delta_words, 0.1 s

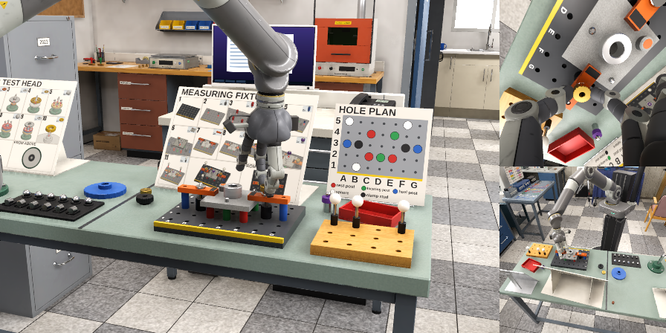R 41 357 1176, -3 100 8, -28 -8 96, 23, tips 0 -25 175, 30 112 167, 0 21 177, -30 110 169. Base. Camera 440, 0 26 97, 100 -1 0

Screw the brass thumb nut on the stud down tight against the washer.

R up 1 near 1 cw 24 close 15t500519493i500492505m500470486r500495503 B500500500
